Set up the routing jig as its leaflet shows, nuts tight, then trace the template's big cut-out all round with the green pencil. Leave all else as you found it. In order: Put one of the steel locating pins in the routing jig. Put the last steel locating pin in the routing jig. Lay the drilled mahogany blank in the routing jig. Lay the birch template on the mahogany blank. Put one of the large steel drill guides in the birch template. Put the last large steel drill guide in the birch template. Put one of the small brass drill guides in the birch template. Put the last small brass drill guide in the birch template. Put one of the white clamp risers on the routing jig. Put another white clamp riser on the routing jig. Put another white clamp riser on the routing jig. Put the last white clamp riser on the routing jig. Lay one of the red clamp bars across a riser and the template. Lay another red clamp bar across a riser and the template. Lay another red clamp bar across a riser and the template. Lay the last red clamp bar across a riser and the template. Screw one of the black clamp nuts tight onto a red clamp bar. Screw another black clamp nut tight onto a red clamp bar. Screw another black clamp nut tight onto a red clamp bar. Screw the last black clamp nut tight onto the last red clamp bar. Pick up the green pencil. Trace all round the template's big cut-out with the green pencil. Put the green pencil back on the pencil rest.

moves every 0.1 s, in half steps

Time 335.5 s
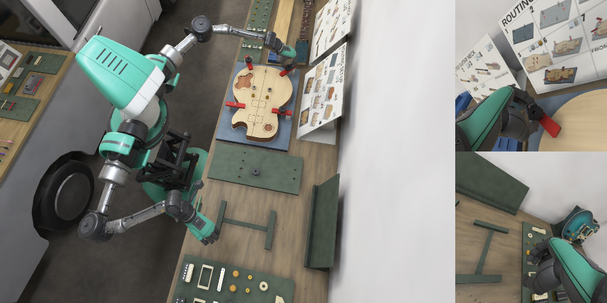C564 R464772301500600500578500438028t515525624i521568625m504569625r488569622l473571609e365751299 L561801518500600501402500480020t515468623i526430627m505438624r490460561l479460556e454743531

Lt502484495i496517495m501507497l500500498
L501506490500506500500t501487496i496515496m501505498r500499498l501499498
L501506490500520500500t501489497m501505498l501499498
L500506492500534500500t502488497i498514497r499499498l500499498e494502505
L500506494500538500500t502482495i498517496m501508497r499499499
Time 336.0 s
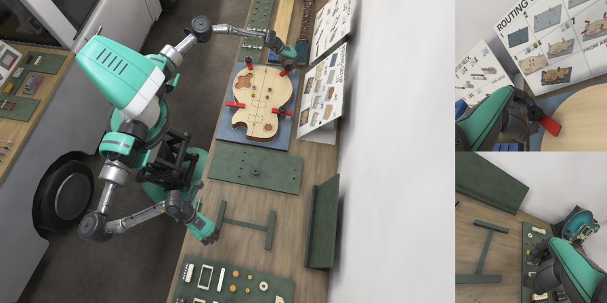C564 R464772301500600500578500438028t515525624i521568625m504569625r488569622l473571609e365751299 L561801518500600501400500492022t516471624i525430626m505437625r491459557l478459552e454743532

L498506491500540500500t501479493i498518495m501509496r499499499l500499499
L499506489499540502500t501480494m501508497r500498499
L498506487499540502500t503486496i497518496m500505498
L498504485500540500500t503489497i497517496m500503499
L495504482500540500500t505494499m500501500
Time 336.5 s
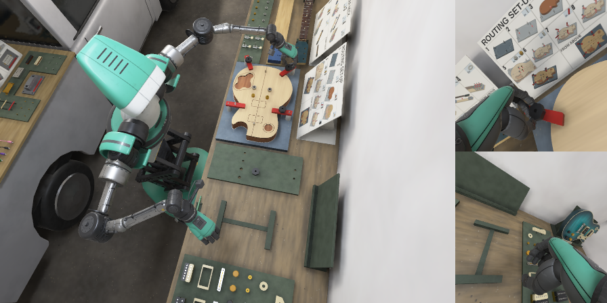C564 R464771301500600500578500438028t515525624i521568625m504569625r488569622l473571609e365751300 L562801520500600501403500523011t511462622i525429627m505443623r490457556l478458551e455746531

L493504481499542502500t505498500i498515497m501499501
L493504481499542502500t504500500i499514497m501497501
L493504481499542502500t503501500i500514497m501497501
L492504479499538502500t502501501i501513498m501497501r499501502l501501501
L490502478499524502500r500501503l501501502
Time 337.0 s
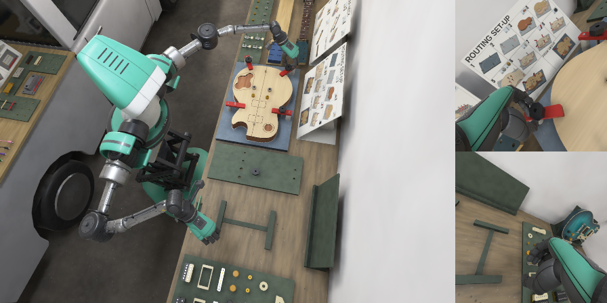C564 R464772301500600500578500437028t515525624i521568625m504569625r488569622l473571609e365751299 L563801519501600500417501556018t514468623i524428627m506441624r490457556l478458551e461750525

L488502484l501501503
Lt502497500r500501502
Lr500501502
L496496499500500500500i499511497r500501502l501501502
L496496499r500500502
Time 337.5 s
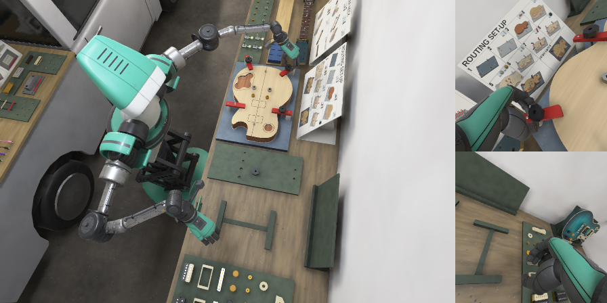C564 R464772301500600500578500437028t515525624i521568625m504569625r488569622l473571609e365751299 L563801519501600500419501558021t514470624i525429628m506438625r490459560l478460554e461750524

Lt501497499
hold
hold
Lr500500501
L498498499500500500500t502496499i498511498
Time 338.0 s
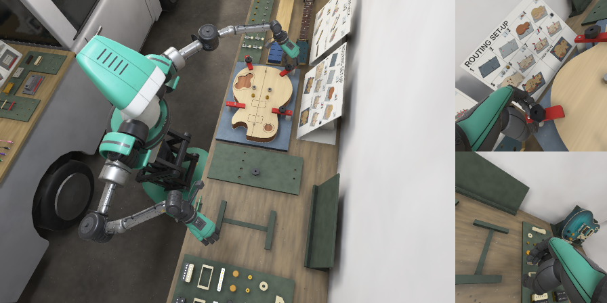C564 R464772301500600500578500437028t515525624i521568625m504569625r488569622l473571609e365751299 L563800519502600500418502558021t514470624i525430627m506438625r490459562l478461556e461750524

Lr499500500
Li498511498r499500499
Ll501499499
Lr500500499
hold
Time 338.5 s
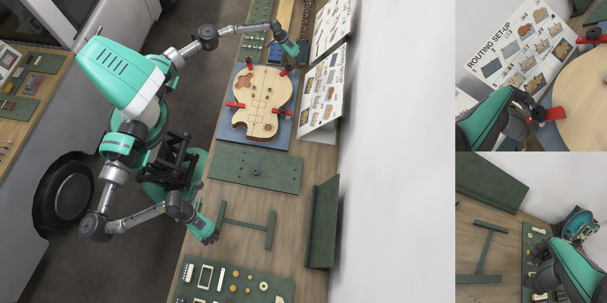C564 R464772301500600500578500438028t515525624i521568625m504569625r488569622l473571609e365751299 L563798519503600500418502557020t515469623i525430627m506439625r490459562l478460555e462749524

hold
hold
Lt500501501i499502499m500498500
Lt500509502i500493500m500490501r500500502l500501502
Lt500520502i501484500m500482501r500501504l500501504
Lt500522501i500482500m500479500r500501504
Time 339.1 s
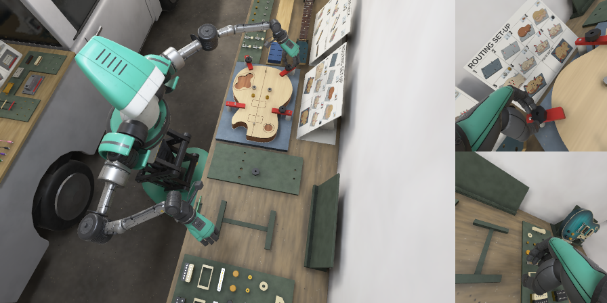C564 R463772300500600501578500438028t515525624i521568625m504569625r488569622l473571609e365751299 L563798519503600500418503557029t515474625i524430626m506430626r490459563l478461557e461749524

Li500486500
Lt500508499l501500501
Lr500500501
hold
hold
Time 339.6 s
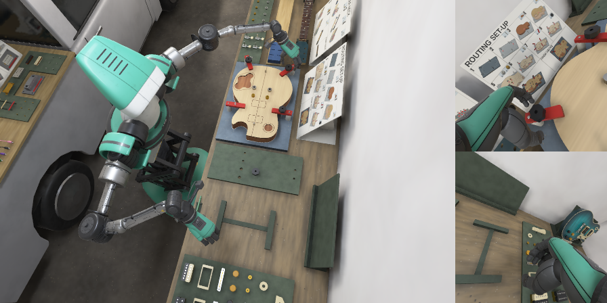C564 R464772301500600500578500437028t515525624i521568625m504569625r488569622l473571609e365751299 L563799519502600500418502558059t515490624i524416626m506415625r490460566l479461559e461750524

hold
L500502500500496500500
L497504497499488502500
L493506494501478502500
L495504494500470500500
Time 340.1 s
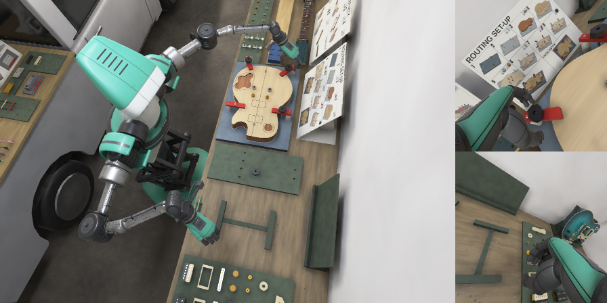C564 R464772301500600500578500438028t515525624i521568625m504569625r488569622l473571609e365751299 L562800519501600501413500550060t515490624i524416626m506415625r490460566l479461559e459749527

L497502497500468500500
L499500498500466500500
L497502495500466500500
L497502495498466499500
L497502495498466501500
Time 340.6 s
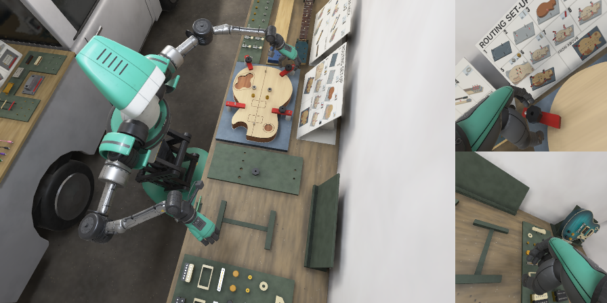C564 R464772301500600500578500438028t515525624i521568625m504569625r488569622l473571609e365751299 L562801518501600501402501520060t515490624i524416626m506415625r490460566l479461559e454747532

L497500495499466502500e498486501
L499500496500466500500
L499500496500466500500
L497502495499468502500
L497502495499474502500
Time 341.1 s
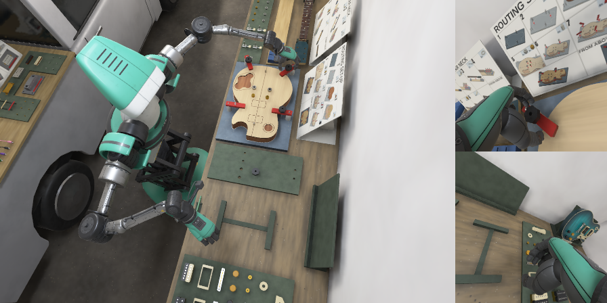C564 R464772301500600500578500437028t515525624i521568625m504569625r488569622l473571609e365751299 L561802516500600500401500489060t515490624i524416626m506415625r490460566l479461559e454744532

L499502498500482500500
hold
hold
hold
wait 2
L501498496
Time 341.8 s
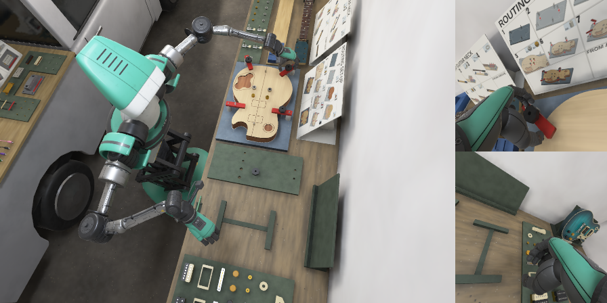C564 R464772301500600500578500438028t515525624i521568625m504569625r488569622l473571609e365751299 L561802516500600500402500481060t515490624i524416626m506415625r490460566l479461559e454744531

hold
L499498498
hold
hold
L500500500t500498500
Lt500493500i500506500m500506500
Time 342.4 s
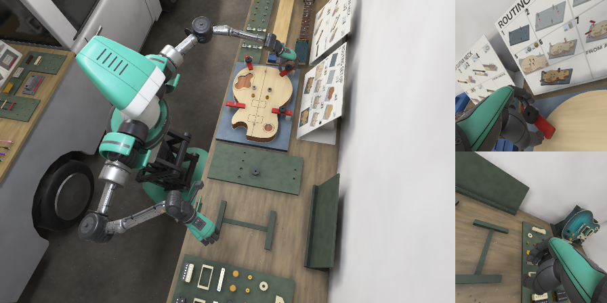C564 R464772301500600500578500438028t515525624i521568625m504569625r488569622l473571609e365751299 L561802515500600500402500481059t515490624i524416626m506415625r490460566l479461559e455744531

Lt500487500i500511500m500512500
Lt500488500i500512500m500512500
Lt500490500i500512500m500512500
Lt500491500i500511500m500512500
Lt500492500i499507500
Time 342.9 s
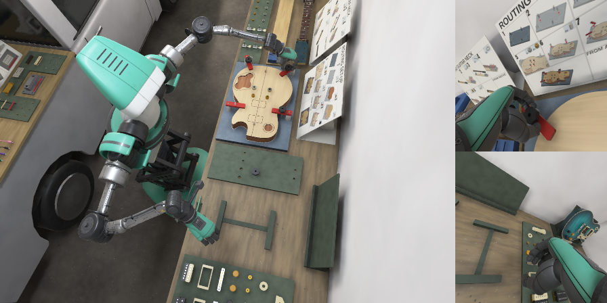C564 R464772301500600500578500437028t515525624i521568625m504569625r488569622l473571609e365751299 L561801515500600500402500481029t515474624i525432626m505429626r490460566l479461559e455744531

Lt500497500i499506499m501501499
Lt500496500
Lt501486496i498511497m501512496r500499498l500500499
Lt502472490i497517495m500520494r500500497l500500497
Lt504463482i496522492m499525491r500500497
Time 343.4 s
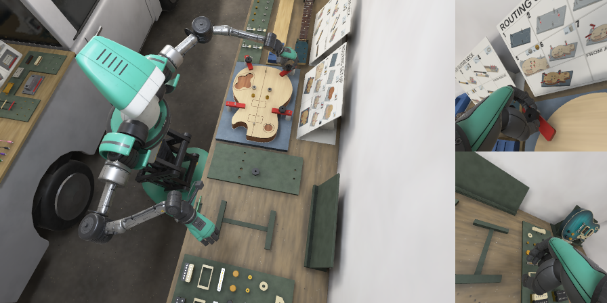C564 R464772300500600501578500437028t515525624i521568625m504569625r488569622l473571609e365751299 L561800515501600500402501481020t516468623i525436625m506429626r490460564l478461558e455744531

Lt503467484i496520493r500500497l501499497
Lt503470486i496518493m500522491r500500497l501499498
Lt500476490i497514495m502521492r500500497l501499498
Lt496490496i499506498r500500497l500500498
Lt497502503m500516495r500500497l500500498
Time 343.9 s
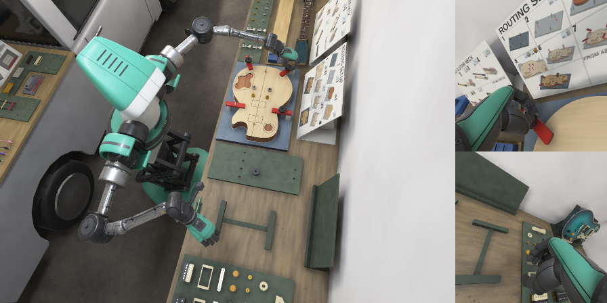C564 R464772300500600501578501437028t515525624i521568625m504569625r488569622l473571609e365751299 L563799513502600499402502482000t518445614i524443624m506433625r491460560l478460554e455744531

Lt498509505i499506498m500513496l500499498
Lt499513507i499501500m500511497r500499497l500499498
Lt500513506i499497501m500510497l500499498
Lt500512505i500497501m499510497r499499499
L494528515502498507500t500509504i500498501m499509497r499498500
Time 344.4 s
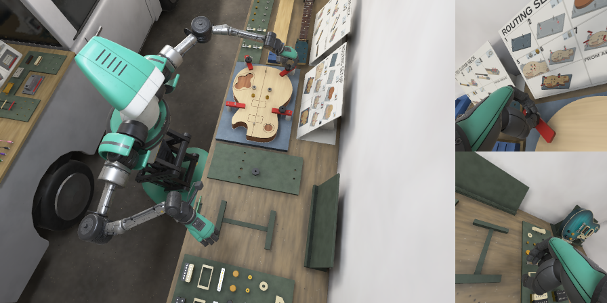C564 R463772300500600501578500438028t515525624i521568625m504569625r488569622l473571609e365751299 L562798514502600499402502482007t516459621i524442624m507432626r490459557l478458552e455743531

Lt500508503i500498501r499499501l501501501
L494532513r500499502l501501502
Lt500504502m499508498r500501503l501501503
Lt500503501i499500500m499508498r500501504l501501503
Ll501501503
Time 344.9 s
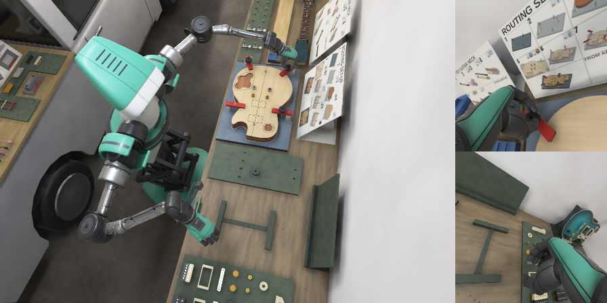C564 R463772300500600501578500438028t515525624i521568625m504569625r488569622l473571609e365751299 L562798514502600499402502482016t515467624i524440625m507432626r490459561l478460555e455743531

Lr500500503
Ll501500502
Lt500497500i500502500m499508498l501500501
Lt500495500m499509498r500500498l501499499
Lt500495499r500500497l501499498
Lt500498500m499508498
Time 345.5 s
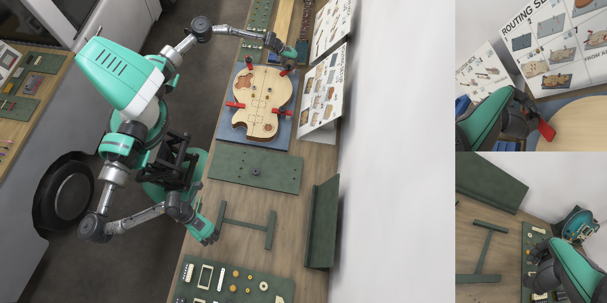C564 R463772300500600501578500437028t515525624i521568625m504569625r488569622l473571609e365751299 L562798514502600499402502482014t515465624i524440625m507432627r490459561l479460556e455743531

Lt500501500m499507498l500500498
Li499500500l500500499
Lt500502500i500499500r500500501l500501501
Lr500500502
Lm499506499l501501502
Lr499500502l501500502
Lt500498500i500501500m499507498l501500501
Lt500497500i500502500r500500499
Lm499508498l500500498
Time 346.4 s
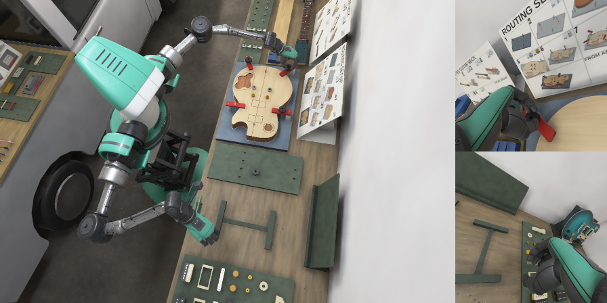C564 R463772300500600501578500438028t515525624i521568625m504569625r488569622l473571609e365751299 L562798514502600499402502482015t515466623i524440625m507432627r490460563l479460557e455743531

Lt500499500r500499498
Li499500499m499507498
Lt500501500l501500500
Lt500501501i500499500r500500501l501500501
hold
Lt501496500i500502500m499508498
Lr500500498l501499498
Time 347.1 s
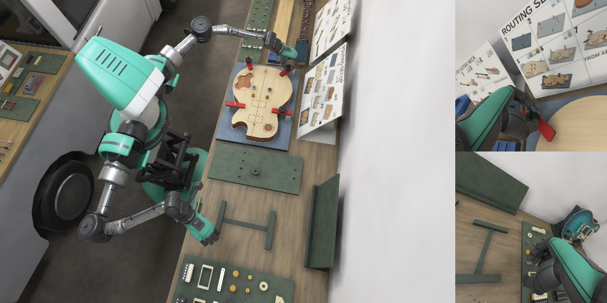C564 R463772300500600501578500438028t515525624i521568625m504569625r488569622l473571609e365751299 L561798514502600499402502482016t515467624i524439625m507431627r490459562l478461556e455743531

Lt500498500
Lt500501500i499501500m499508498
Lm499507498r499500500l500500501
Lt500502500i500499500m499506499r500500501
Lr500500502l501501502
Lt500502501r500500502
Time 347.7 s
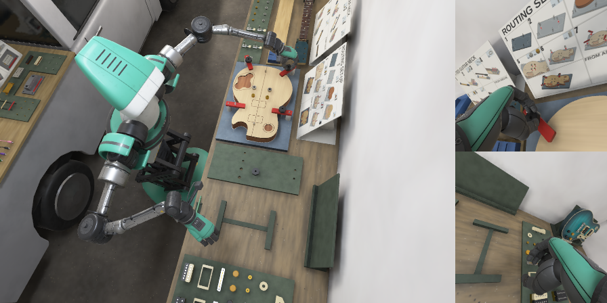C564 R463772300500600501578500437028t515525624i521568625m504569625r488569622l473571609e365751299 L562798514502600499402502482016t515467623i524440625m507432627r490459561l478460556e455743531

Lr500500502l501501501
Lt500498500i500501500m499507498
hold
Lt500498500r500500499l500499500
hold
Lt500501500r499500500
Lt500501500m499507498l501500501
Lr500500501
Lt500499500
Lt501496500i499502500m499508498r500500499l501500499
Lt501494499m499509498r500500497l500500498
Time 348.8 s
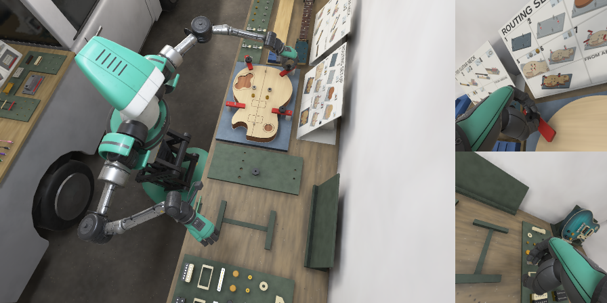C564 R463772300500600501578500437028t515525624i521568625m504569625r488569622l473571609e365751299 L562798514502600499402502482016t515466624i524440625m507432626r490459563l479460557e455743531

hold
Lt500498500r500500497l500500498
Lt500501500i500501500m499507498r500499498l501499498
Lr500499500l501500499
Lt500502500i500499500r500500501l501500500
Lm499506499r500500502l501501502
Lr499500502
Lr499500502
Lt500499500i500501500m499507498
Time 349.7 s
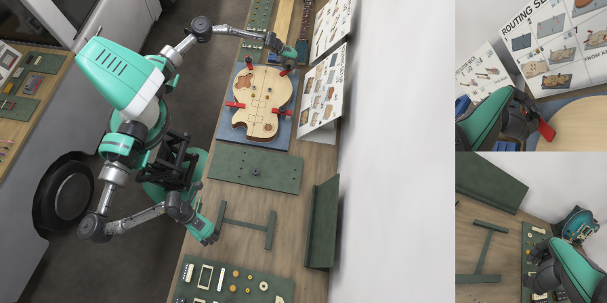C564 R463772300500600501578500438028t515525624i521568625m504569625r488569622l473571609e365751299 L562798514502600499402502482016t515467623i524440625m507432627r490459563l479461557e455743531

Lt500498500
Lr500500499
Lt500498500r500500498l500499499
hold
Lt500500501
Lt500501501l501500500
Lr500500501
Lt500501500m499506498r500500502l501501501
Lt500501500
Li500499500l501501501
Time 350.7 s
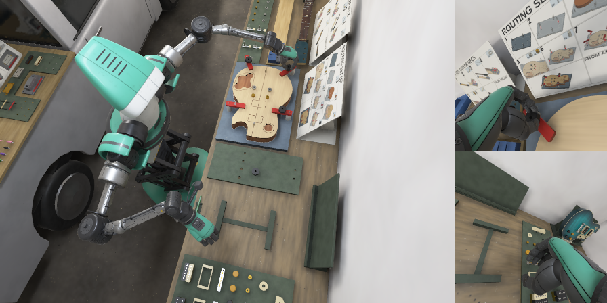C564 R463772300500600501578500438028t515525624i521568625m504569625r488569622l473571609e365751299 L562798514502600499402502482017t515468624i524440625m507432626r490460563l478461557e455743531

Lr500500501l501500501
Lt500498500i500501500m499507499
Lt500495499i499502499m499509498r500500499l500499499
Lt500493499i499504499r500500497l500500498
Lt500495499i499503499l501500498
Lt500498500i500502500r500500497l501499498
Lt500501500i500501500m499507498r500499498
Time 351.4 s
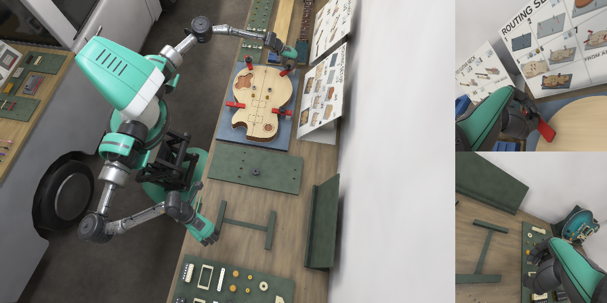C564 R463772300500600501578500437028t515525624i521568625m504569625r488569622l473571609e365751299 L562798514502600499402502482013t516464623i524441625m507432626r490460560l479460555e455743531

Li499500500
Lt500502500i500499500r500499501
L495530511t500502501i500497500m499505499l500501501
L495522511t500506501i500494501m499501499r499500502l500501502
L494510513t500515502i500485501m499492500r499501503l500501503
L496502513t500521501i500479501m499486499r500501505l501501504
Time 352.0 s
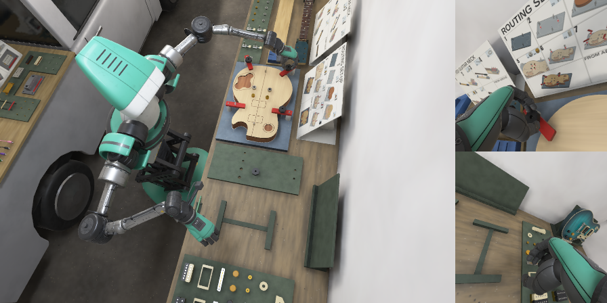C564 R464772300500600501578500437028t515525624i521568625m504569625r488569622l473571609e365751299 L561797514501600500402500482031t515475625i524431626m507428626r490460563l478460557e455743531

L497494512t500519500i500482500m499485499e500490500
L498492506
Lm500496500
Lt500502500
Li500499500
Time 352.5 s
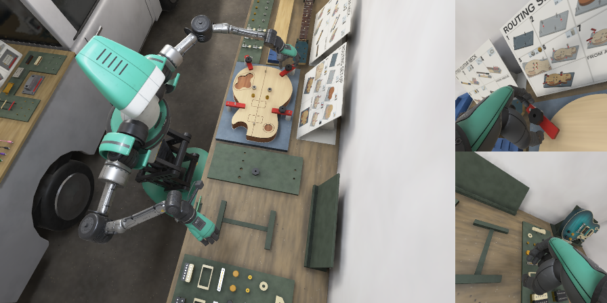C564 R464772301500600500578500438028t515525624i521568625m504569625r488569622l473571609e365751299 L561796516499600500402499481059t515490624i524416626m506415625r490460566l479461559e454742531

hold
hold
hold
L498500499
hold
L500500500500494500500
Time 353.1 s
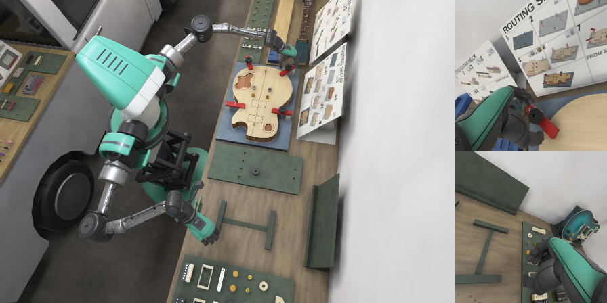C564 R464772301500600500578500438028t515525624i521568625m504569625r488569622l473571609e365751299 L561796515499600500402499481060t515491624i524416626m506415625r490460566l479461559e454742531

L501502502500484500500
L504506501500478500500
L504508501500476500500
L501508502500478500500
L500508500500484500500
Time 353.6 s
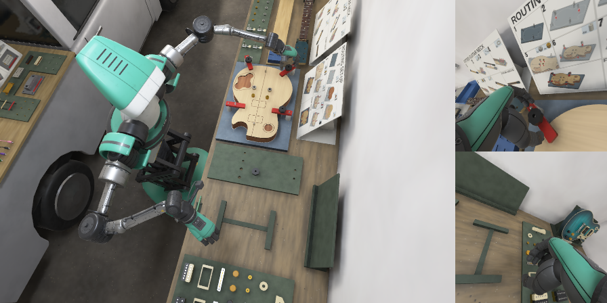C564 R464772300500600500578500437028t515525624i521568625m504569625r488569622l473571609e365751299 L562798516499600499407499463060t515491624i524416626m506415625r490460566l479461559e456741529

L500512500500490500500
L501516498
L500512500
hold
hold
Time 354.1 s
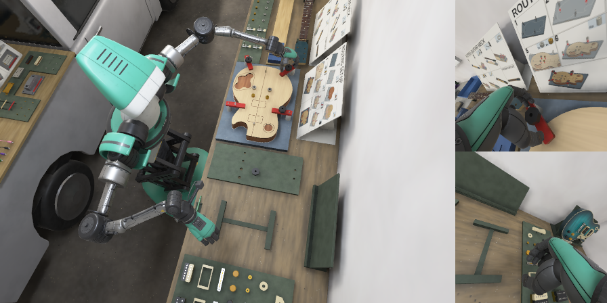C564 R464772301500600500578500438028t515525624i521568625m504569625r488569622l473571609e365751299 L562801516499600499409499459060t515491624i524416626m506415625r490460566l479461559e457742528

hold
L499502502t500495500i500504500m500505500
Lt500490500i500509500m500510500
L499502502t500488500i500511500m500512500
Lt500489500i500512500m500512500
Lt500490500i500513500m500512500
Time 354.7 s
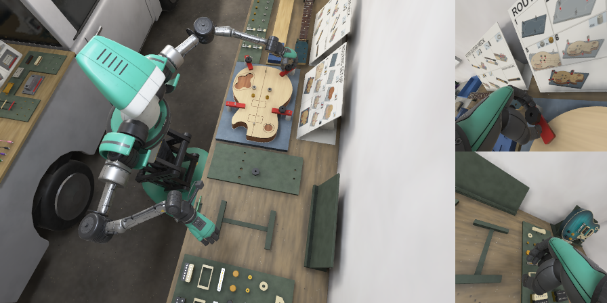C564 R464772301500600500578500438028t515525624i521568625m504569625r488569622l473571609e365751299 L562801516499600500409499459035t515478625i524428626m506428626r490460566l479461559e457742528

Lt500490500i500506500m500506500
Lt500497500i500507500m500506500
Lt500495499i499503499m501505499
Lt500492498i499507498m501506498
Lt501477493i497514496m500513495r500500497l500499498
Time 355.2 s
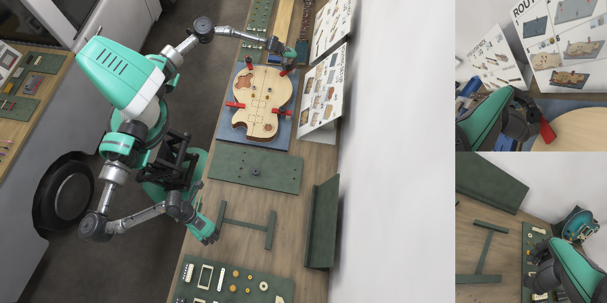C564 R464772301500600500578500438028t515525624i521568625m504569625r488569622l473571609e365751299 L562800516500600500409500459025t516473624i525433626m506432626r490460566l479461559e457742528

Lt503466486i497520493m500518492l501500497
Lt503467486
Lt503469487r500500497l501499498
Lt503471488i496518494l501500498
Lt502472489i496517495m500515494r499500497l500500498
Lt502475491i496516496m500514495r499500497l500500498
Lt502477492i496515496m500513496l500500498
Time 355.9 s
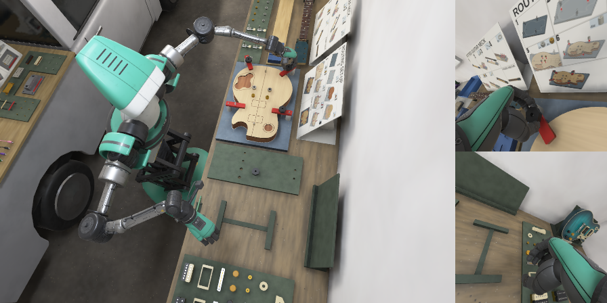C564 R464772301500600500578500438028t515525624i521568625m504569625r488569622l473571609e365751299 L562801516500600499409499459021t516471624i526434626m505434625r490460560l478461555e457742528

Lt501479493i496514496m501512496r500499497l500499498
Lt501481494i497513496m501511496l500499498
Lt501483495m501510496r500499498
Lt501485496i498512497m501510497r500499499l500499498
Li498511497m501509497r500499499
Lt501484496i497512497m501510497
Lt501483495r499499499
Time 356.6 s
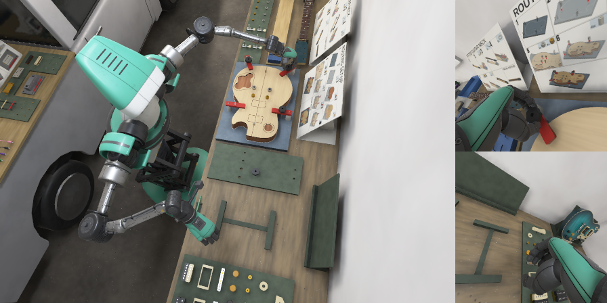C564 R464772301500600500578500438028t515525624i521568625m504569625r488569622l473571609e365751299 L562800516500600499409499459023t516471624i525433626m506433626r490458556l477459551e457742528

Lr499499499
Lt500484496
Li498512497
Lr500499500
hold
Lt500486496i497511497m500509497
Lt500487496i497510497m500508497
Lt500489497i498509498m500507498
Lt500490498i498508498m501507498
Lt500488497i498510498m501508498
Lt500486496i498510497m501509497
Lt500487496
Lt500488497m501508497
Li498509498
L499504498500504500500t500486496i497510497m500509497
L498504499500518500500t501484496i497511497
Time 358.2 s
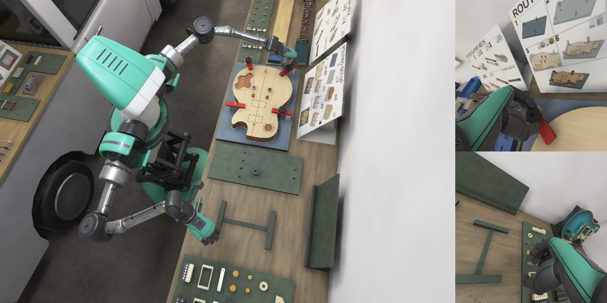C564 R464772301500600500578500438028t515525624i521568625m504569625r488569622l473571609e365751299 L562801516500600500408500461023t516472624i525434626m505434625r490457556l477459551e457742528

L498506499500532500500
L498506499500536500500m501509497
L498508499500538500500
L499508498499540502500
L499508498499540502500t495486496e497504503
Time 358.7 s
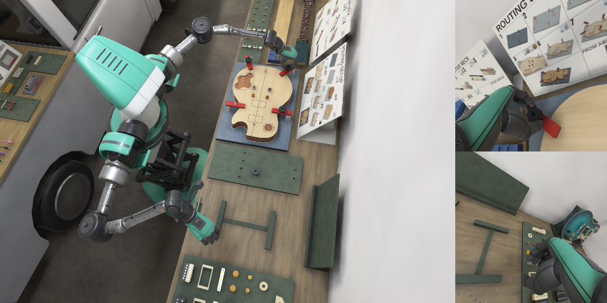C564 R464772301500600500578500438028t515525624i521568625m504569625r488569622l473571609e365751299 L562801518499600500400499493023t523472625i524431626m505436625r490457556l477459551e455745531

L499508496500540500500t494486496i499513497m501506498
L500506494500540500500t495487496i499513497
L501506490500540500500t498487497
L499506487500540500500t500487497i498515497
L498506485499540502500t502489497m501503499
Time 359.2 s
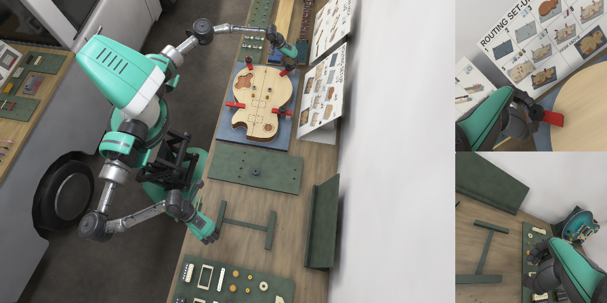C564 R464772301500600500578500438028t515525624i521568625m504569625r488569622l473571609e365750300 L562801519500600500404500527018t515468624i524430627m505440624r490457556l477459551e455747531

L496506484499542502500m501502499
L497506482499542502500t501492498i499514497m501501500
L495504480499542502500t503496500i500513497m501499501
L493504479499542502500t503499500i500512497m500497501l501500501
L492502479499538502500t502499500r500501501
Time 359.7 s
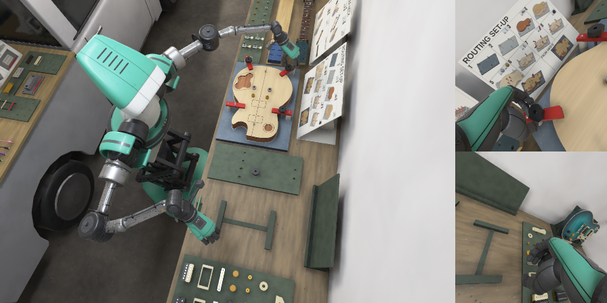C564 R464772301500600500578500437028t515525624i521568625m504569625r488569622l473571609e365750299 L563801519500600500419500558019t513469624i524431627m505440624r490457556l477459551e462750524

L490504485502524501500t502498500i499511498r500502503l502501502
L491504487500512500500m501500500r500502504l502501503
L491506489499506502500t502492499i500512498m501502500
Lr500499500l501500500
Lt502493498i500512497r500499499
Lt502496499i499511497m501501499
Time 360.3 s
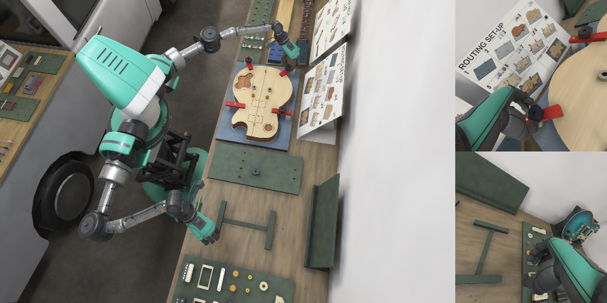C564 R464772301500600500578500437028t515525624i521568625m504569625r488569622l473571609e365750299 L563801519501600500422501563020t513470624i524430627m505439625r490458559l478460553e464751521

Lr500501501l501500501
Lt502497500m501500500l501500502
Lt502493499i499512498m501502500
Lt502489498i499514497m501504499r499499499l500499499
Lt502490498r499499498
Lt502493498i500512497m501502499r500499497
Lt502496499l501500499
Lt502497500i499511498m501500500r500501500
Li499511498r500501502l501501501
Lt502495500m501501500
Lt502495499
